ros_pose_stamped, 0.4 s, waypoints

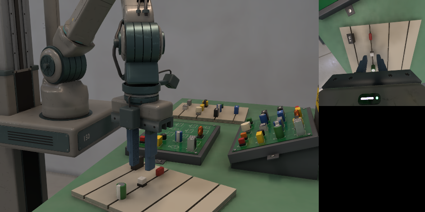R 462 -350 63, 0 0 -100, 96 -28 0, 28. Camera 699 -937 327, -32 92 -24, 94 33 1
pose: {position: {x: 0.4618, y: -0.3497, z: 0.0625}, orientation: {x: -0.799, y: -0.602, z: -0.001, w: 0.002}}
gripper: {position: 0.0276}

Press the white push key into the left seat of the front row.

pose: {position: {x: 0.4618, y: -0.3501, z: 0.0560}, orientation: {x: -0.798, y: -0.602, z: -0.001, w: 0.001}}
